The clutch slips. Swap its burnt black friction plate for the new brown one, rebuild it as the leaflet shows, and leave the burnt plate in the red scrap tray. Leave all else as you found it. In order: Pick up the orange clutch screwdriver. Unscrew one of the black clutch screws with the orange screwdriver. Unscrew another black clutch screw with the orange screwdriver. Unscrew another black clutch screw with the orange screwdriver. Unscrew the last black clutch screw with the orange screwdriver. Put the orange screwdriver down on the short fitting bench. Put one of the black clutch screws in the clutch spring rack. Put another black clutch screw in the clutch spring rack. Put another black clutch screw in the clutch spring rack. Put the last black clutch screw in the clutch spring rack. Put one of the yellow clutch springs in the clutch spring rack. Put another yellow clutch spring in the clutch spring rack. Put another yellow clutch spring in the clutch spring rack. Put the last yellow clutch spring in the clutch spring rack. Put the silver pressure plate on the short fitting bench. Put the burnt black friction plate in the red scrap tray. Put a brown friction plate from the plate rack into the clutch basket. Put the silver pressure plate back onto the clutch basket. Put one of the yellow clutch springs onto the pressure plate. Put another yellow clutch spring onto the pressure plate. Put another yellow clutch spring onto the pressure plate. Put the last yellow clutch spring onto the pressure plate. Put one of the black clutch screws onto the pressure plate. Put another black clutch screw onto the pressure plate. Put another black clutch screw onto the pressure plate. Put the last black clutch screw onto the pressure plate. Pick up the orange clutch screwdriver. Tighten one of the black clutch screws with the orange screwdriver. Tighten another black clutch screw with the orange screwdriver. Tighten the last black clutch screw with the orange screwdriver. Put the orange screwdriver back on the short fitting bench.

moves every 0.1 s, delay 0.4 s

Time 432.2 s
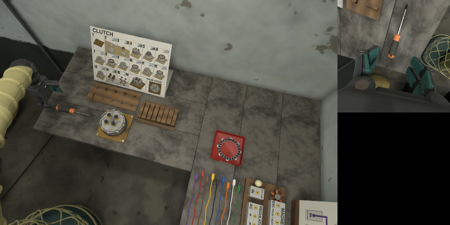C567 R359733370500600500478500403080e391620268

hold
hold
hold
hold
hold
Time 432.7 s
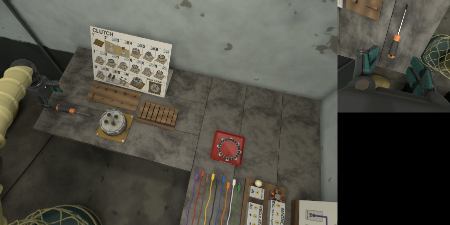C567 R360733370500600500478500403080e391620268

hold
hold
hold
hold
hold
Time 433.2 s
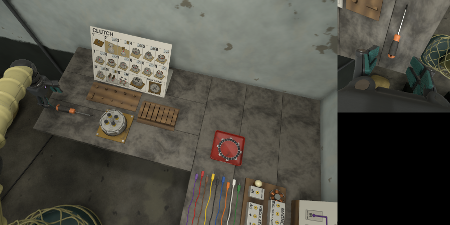C567 R359733370500600500478500403080e391620268

done
